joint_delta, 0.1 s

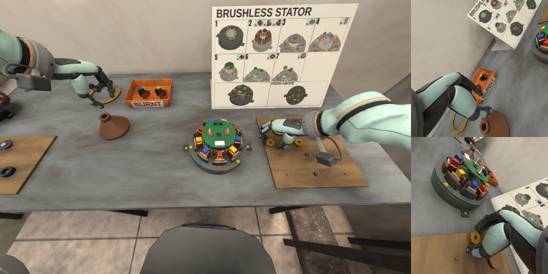R joints 74 89 -59 136 93 -55 37, 441 -179 868, 0 1 -100, 66 75 0, 35, tips 13 16 104, 20 63 105, 5 63 105. L joints 120 106 -85 131 112 -73 61, 466 272 1002, 0 0 -100, -96 26 0, 16, tips 13 -19 104, 13 -59 105, 6 -36 62. Torso joints 140. Base. Head 3 41. Camera 213 5 1234, 54 4 -84, 6 -100 -2

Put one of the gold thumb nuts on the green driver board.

R496499499500492502501501t500499500i500500499m500500500 L500500500500500500500501t500500500i500500500m500499500 B500500500 E500500
